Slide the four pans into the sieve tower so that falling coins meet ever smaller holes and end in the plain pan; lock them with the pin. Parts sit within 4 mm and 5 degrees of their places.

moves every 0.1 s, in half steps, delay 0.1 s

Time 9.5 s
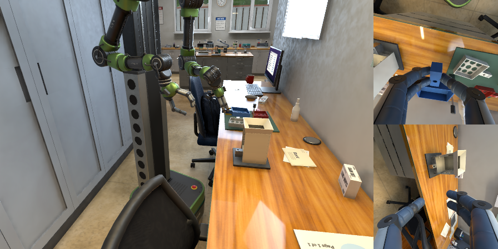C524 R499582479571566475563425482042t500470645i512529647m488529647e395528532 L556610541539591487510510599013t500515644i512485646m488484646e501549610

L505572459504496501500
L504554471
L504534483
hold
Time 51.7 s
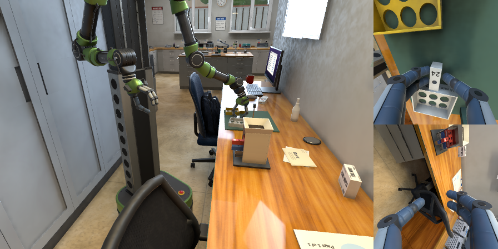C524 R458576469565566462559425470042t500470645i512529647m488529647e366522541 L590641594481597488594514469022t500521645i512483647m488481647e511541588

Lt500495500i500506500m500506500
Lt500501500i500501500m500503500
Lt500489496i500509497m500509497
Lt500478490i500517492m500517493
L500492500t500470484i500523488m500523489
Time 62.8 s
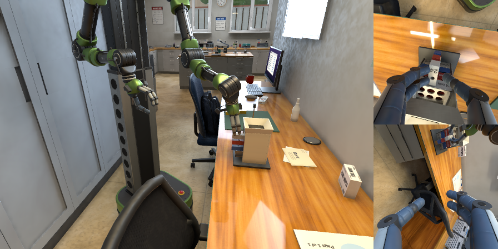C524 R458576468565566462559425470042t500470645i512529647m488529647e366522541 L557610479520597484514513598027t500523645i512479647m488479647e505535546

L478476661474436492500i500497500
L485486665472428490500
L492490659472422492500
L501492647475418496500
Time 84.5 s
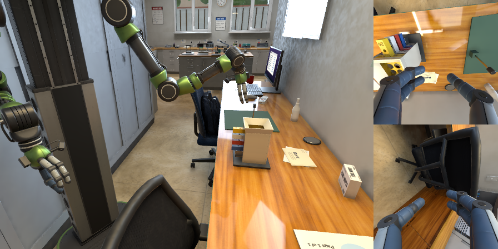C524 R399607379564566461558425469042t500470645i512529647m488529647e308553452 L576582516526596490536500593042t500531646i512471647m488471647e476563496

L562498629502516489500
L561514627503516490500
L560528625503514490500
L556540618503512490500
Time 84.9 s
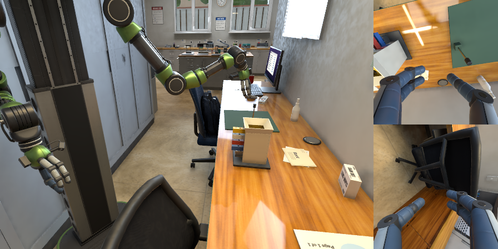C524 R399607379564566461558425469042t500470645i512529647m488529647e308553452 L586582537529595488545497589042t500531646i512471647m488471647e482558505

L552550607503510490500
L545552592
L539550575502504495500
L529544553
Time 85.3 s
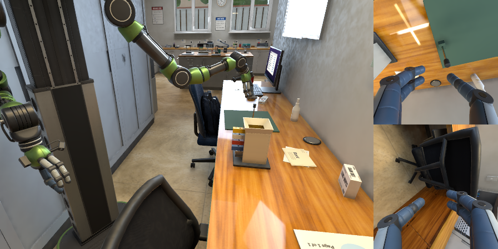C524 R399607379564566461558425469042t500470645i512529647m488529647e308553452 L595590554532594488549495587042t500531646i512471647m488471647e488552514

L523538535
L512526517
hold
hold
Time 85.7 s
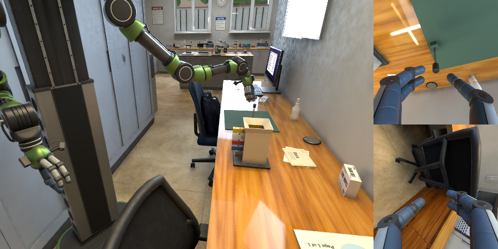C524 R399607379564566461558425469042t500470645i512529647m488529647e308553452 L599596560533594488550494586042t500531646i512471647m488471647e492547518

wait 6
L497496499
hold
hold
L503512497
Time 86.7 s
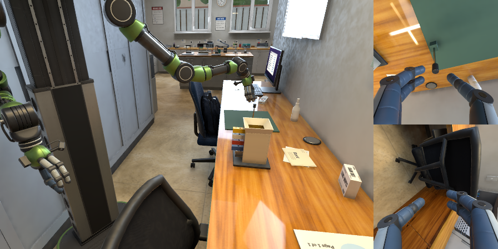C524 R399607379564566461558425469042t500470645i512529647m488529647e308553452 L599596560533594488550493587042t500531646i512471647m488471647e492547518

L509528495
L513540494
L512542492
L511536494
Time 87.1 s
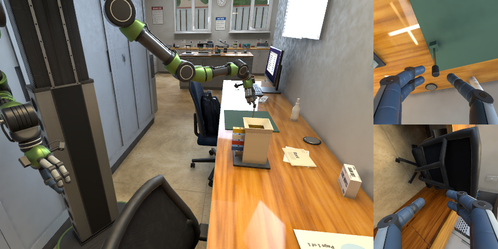C524 R399607379564566461558425469042t500470645i512529647m488529647e308553452 L601601559533594488550494587042t500531646i512471647m488471647e493546518

L507528495
L503516497
hold
hold
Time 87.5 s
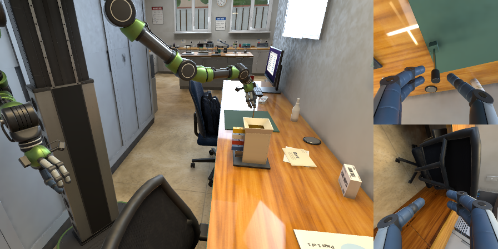C524 R399607379564566461558425469042t500470645i512529647m488529647e308553452 L602606558533594488550494587042t500531646i512471647m488471647e495544518

hold
Lt500491500i500509500m500510500
Lt500484499i500511501m500513500
Lt500485500i500511501m500513500
L497498499i500512500m500514499
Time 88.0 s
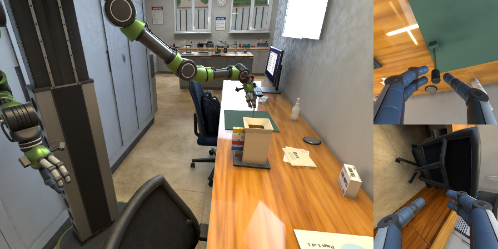C524 R399607379564566461558425469042t500470645i512529647m488529647e308553452 L602606558533594488550493587024t500520646i512479648m488480647e495544518

Li500512499m500514497
Lm500514497
Lt500496499m500516495
Lt500494497m500517493
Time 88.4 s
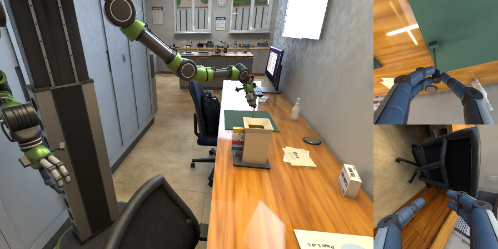C524 R399607379564566461558425469042t500470645i512529647m488529647e308553452 L602606558533594488550493587010t500517647i512491647m488489647e495544518

Lt500491496m500517492
Lt500487494
Lt500484494
Lt500482493
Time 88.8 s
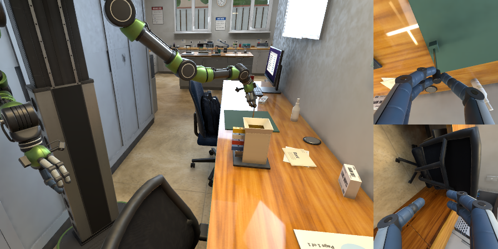C524 R399607379564566461558425469042t500470645i512529647m488529647e308553452 L602606558533594488550493587009t500517646i512492647m488490647e495544518

hold
hold
L498478501
L498456501
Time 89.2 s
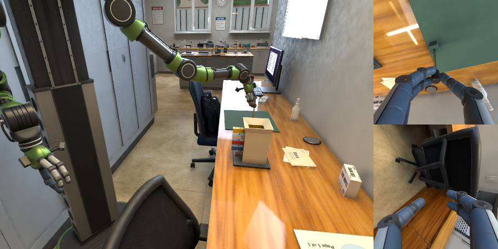C524 R399607379564566461558425469042t500470645i512529647m488529647e308553452 L602606558533594488550494587007t500514645i512492647m488488647e495544518

L498436501
L496428499
L496432499
L497442499
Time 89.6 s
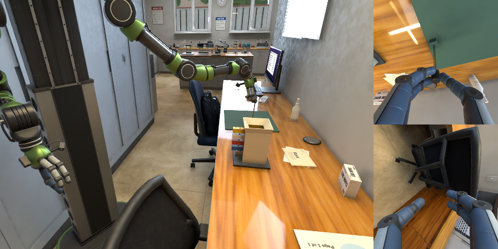C524 R399607379564566461558425469042t500470645i512529647m488529647e308553452 L602597558533594488550493587007t500514645i512492647m488488647e495545518

L497460499
hold
hold
hold
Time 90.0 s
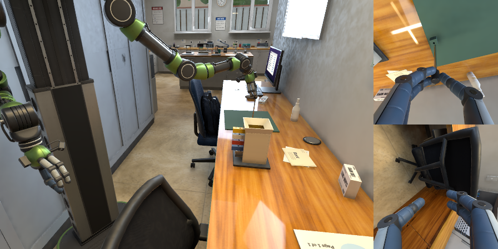C524 R399607379564566461558425469042t500470645i512529647m488529647e308553452 L602591558533594488550493587007t500514645i512492647m488488647e495544518

hold
L488484483
L478474461
L461472429
L449476403
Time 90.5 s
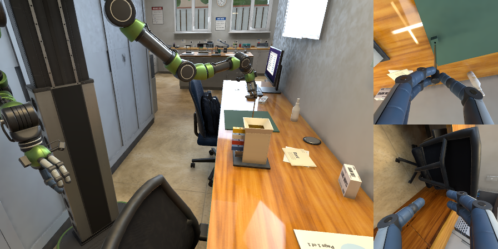C524 R399607379564566461558425469042t500470645i512529647m488529647e308553452 L601589556533594488550493587007t500514645i512492647m488488647e494546516

L440474388
L438464382497500499500
L438446384
L438432388
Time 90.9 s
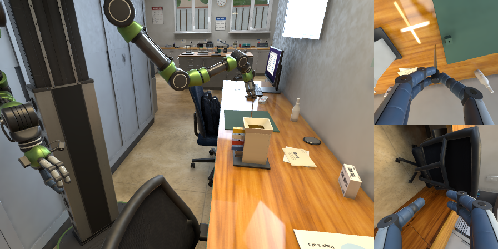C524 R399607379564566461558425469042t500470645i512529647m488529647e308553452 L593585540534593488550493587007t500514645i512492647m488488647e485556508

L442416395
L444408401
L448402404
L448400406
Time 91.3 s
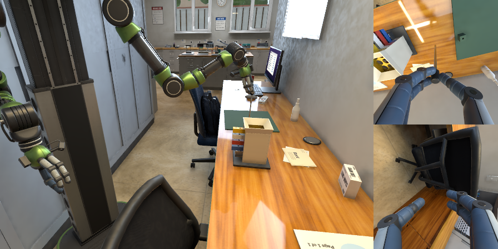C524 R399607379564566461558425469042t500470645i512529647m488529647e308553451 L584573523534593488549493587007t500514645i512492647m488488647e480560501

L449402401
L446408398499502498500
L443420391
L439430386
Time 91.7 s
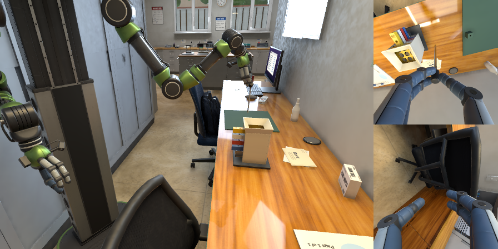C524 R399607379564566461558425469042t500470645i512529647m488529647e308553451 L576558508535593488549493587007t500514645i512492647m488488647e480561495

L439444386498500501500
L440456388
L446470398
L453480413
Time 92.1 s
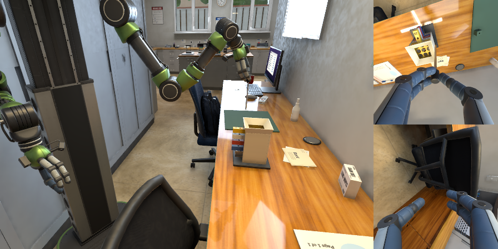C524 R399607379564566461558425469042t500470645i512529647m488529647e308553451 L567549490535593487550493587007t500514645i512492647m488487647e480561487

L462488433
L472494448
L481496469500500500500
L488498483
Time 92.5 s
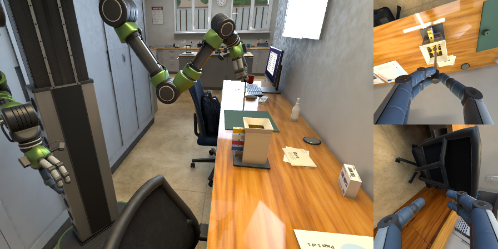C524 R399607379564566461558425469042t500470645i512529647m488529647e308553451 L561547478535593487550493587007t500514645i512492647m488487647e478562481

L493498492
hold
hold
hold
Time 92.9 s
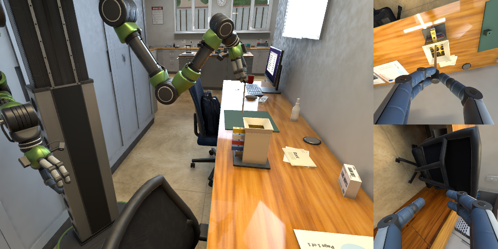C524 R399607379564566461558425469042t500470645i512529647m488529647e308553451 L560547475535593487550493587007t500514645i512492647m488487647e477562480

L496498501496500501500
L497498503495500504500
L498498505495500504500
L499498504495500504500
L499498503497500503500
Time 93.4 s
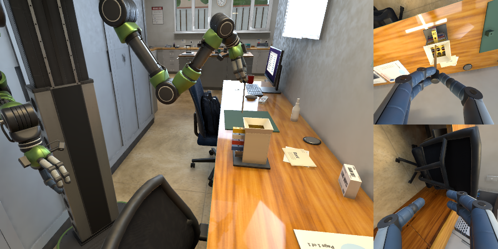C524 R399607379564566461558425469042t500470645i512529647m488529647e308553451 L560547476534593485550496587007t500514645i512492647m488487647e478561481

hold
hold
hold
hold
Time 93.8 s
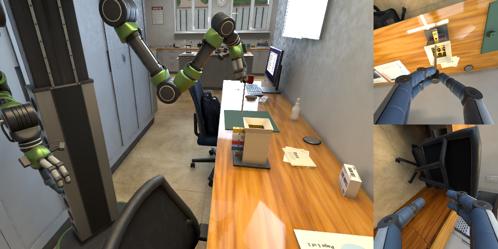C524 R399607379564566461558425469042t500470645i512529647m488529647e308553451 L560547476532593484550498587007t500514645i512492647m488487647e479561481

hold
L496496501
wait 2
L497514503
L495534504
L495562504
L495578504
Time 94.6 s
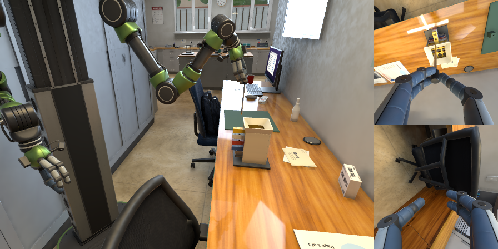C524 R399607379564566461558425469042t500470645i512529647m488529647e308553451 L560550476532593484550498587007t500514645i512492647m488487647e477562482

L496578501
L496568501
L498546501
L498528501
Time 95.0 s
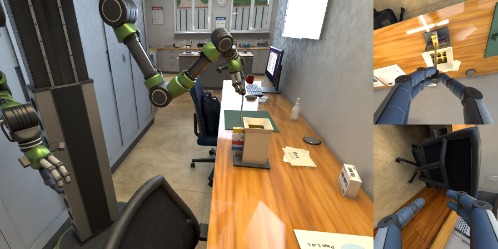C524 R399607379564566461558425469042t500470645i512529647m488529647e308553451 L559562476532593484550498587007t500514645i512492647m488487647e470566483

hold
hold
hold
hold
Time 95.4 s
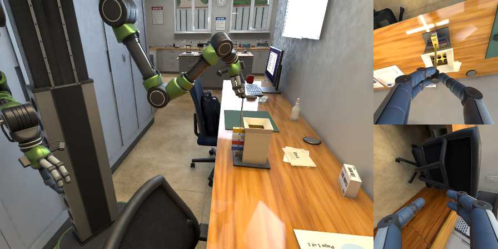C524 R399607379564566461558425469042t500470645i512529647m488529647e308553451 L560564476532593484550498587007t500514645i512492647m488487647e467567484

hold
L497502499
L497504499
L497510499
L497512499
L496514501
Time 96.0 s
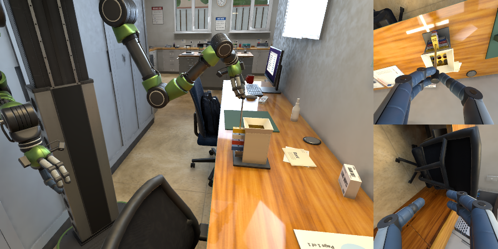C524 R399607379564566461558425469042t500470645i512529647m488529647e308553451 L560566476532593484550498587007t500514645i512492647m488487647e467567484

L498512501
L498510501
L498506501
hold
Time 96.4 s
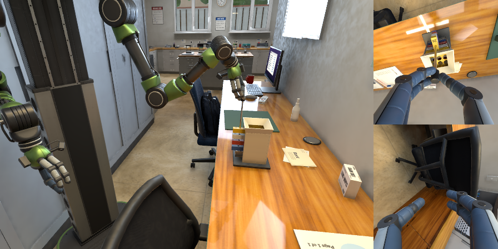C524 R399607379564566461558425469042t500470645i512529647m488529647e308553451 L560568476532593484550498587007t500514645i512492647m488487647e466568484

hold
hold
L497514499
L497532499
L497554499
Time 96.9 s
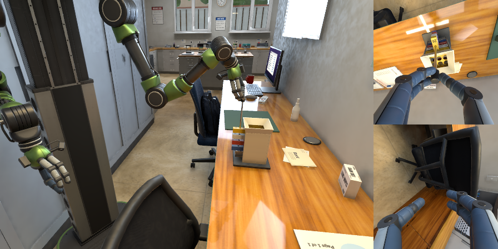C524 R399607379564566461558425469042t500470645i512529647m488529647e308553451 L560568476532593484550498587007t500514645i512492647m488487647e465568484

L497568499
L497580499
L497590499
L498592501
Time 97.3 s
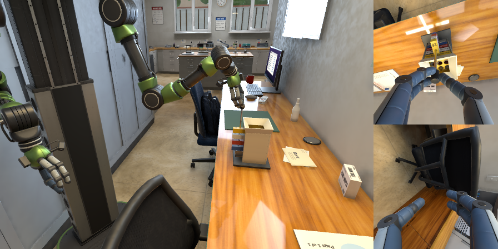C524 R399607379564566461558425469042t500470645i512529647m488529647e308553451 L560579476532593484550498587007t500513645i512492647m488487647e460570485

L496592501
L496582501
L496572501
L497556499
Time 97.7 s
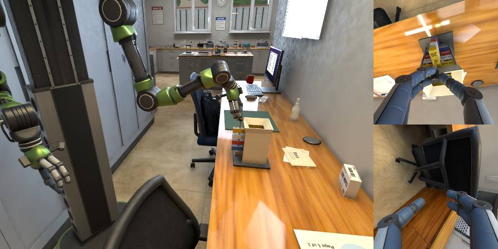C524 R399607379564566461558425469042t500470645i512529647m488529647e308553451 L560593476532593484550498587007t500513645i512492647m488487647e454572486

L497540499
L497522499
L498510501
hold
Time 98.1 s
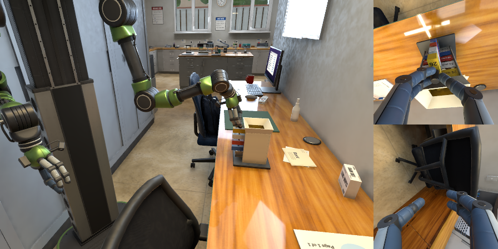C524 R399607379564566461558425469042t500470645i512529647m488529647e308553451 L560601476532593484550498587007t500513645i512492647m488487647e452573487

hold
Lt500501501i500501499
hold
Lm500510496
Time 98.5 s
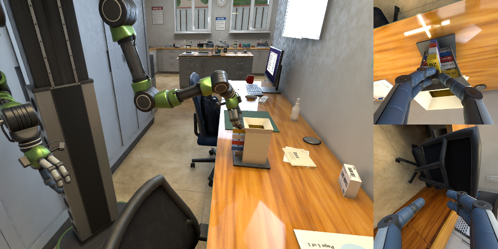C524 R399607379564566461558425469042t500470645i512529647m488529647e308553451 L560602476532593484550498587007t500514645i512492647m488488647e451573487

L498498501t500496499i500499501m500498501
L498496501t500497498i500497501m500496501
Lt500499498i500496500m500495500
L492486503t500502499i500495500m500496499
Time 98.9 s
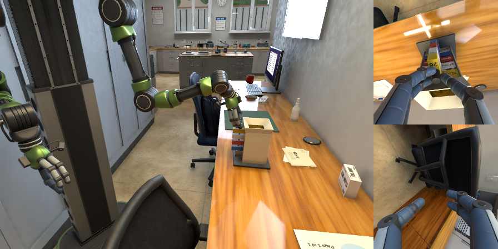C524 R399607379564566461558425469042t500470645i512529647m488529647e308553451 L559601476532593484550497587010t500516646i512492647m488487648e451573487

L479468507t500508500i500488500m500492499
L459450516t500511500i500486500m500490499
L436434529t500507500m500492500
L418430539m500496500
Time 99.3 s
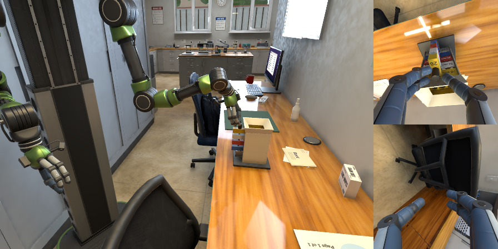C524 R399607379564566461558425469042t500470645i512529647m488529647e308553451 L557598477532593484550498587025t500523645i512481647m488479647e450573487

L410430546
L412440545
L421448540
L433460534
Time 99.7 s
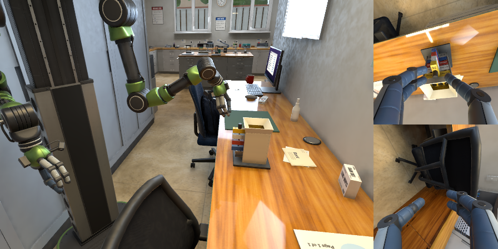C524 R399607379564566461558425469042t500470645i512529647m488529647e308553451 L544587483533593484550497587033t500526645i512475647m488475647e441575490

L448470527
L464480519
L478488510
L491494503
